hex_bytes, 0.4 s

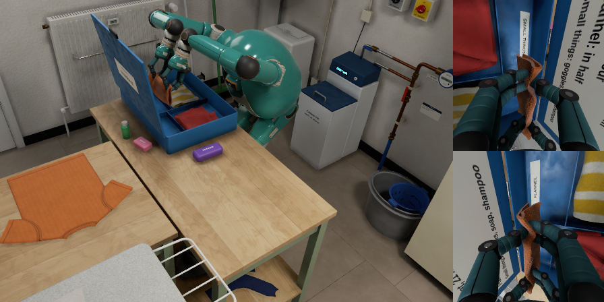R -281 926 1612, -39 88 -27, 73 47 50, 0, tips 0 -8 142, 12 7 144, -12 7 144. L -213 926 1517, -38 88 -27, -73 -47 -50, 0, tips 0 7 142, 12 -7 143, -12 -7 144. Base. Camera 1925, 3 64 77, 100 -4 0

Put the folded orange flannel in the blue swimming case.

800800800800800800FFF800800800800800800800800800800800800800800800FFF800800800800800800800800800816573804
